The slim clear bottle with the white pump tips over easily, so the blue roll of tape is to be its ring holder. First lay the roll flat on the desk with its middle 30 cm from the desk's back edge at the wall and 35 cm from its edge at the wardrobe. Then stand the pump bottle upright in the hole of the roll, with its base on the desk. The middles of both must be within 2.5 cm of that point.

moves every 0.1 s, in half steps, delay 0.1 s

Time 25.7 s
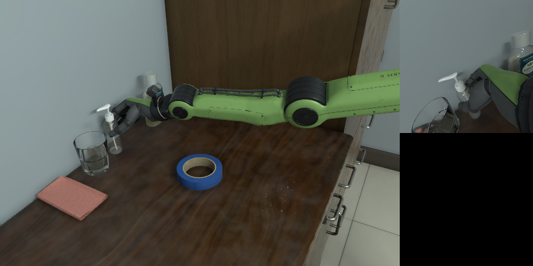C533 R436629461422555472463494593032t515523625i521570626m504570626r488567622e554599431

R500498497i500493498m500496498
R500492497t501513497i500491498m500494498r500498500
R503484498
R506474498500502500500
R511466495t500513497r500498499
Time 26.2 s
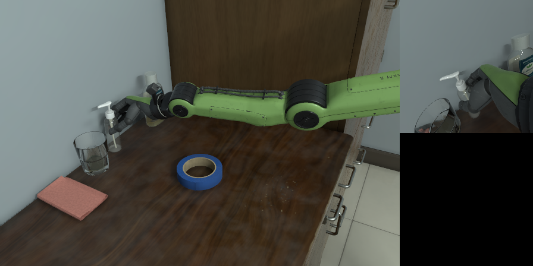C533 R436626460421555472463494593029t516525624i521569625m504570625r488566622e555602432

R516460491502502499500
R524460485500504497500
R536464479500504497500
R551472471500504497500
R561484466500504497500
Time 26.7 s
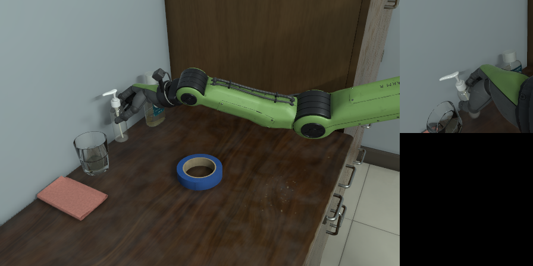C533 R444617457422557475466494594029t516525624i521569625m504570625r488565621e560610436

R571492459502502496500
R581498452501502494500
R587500450501502494500
R589502448501500494500
R587502450
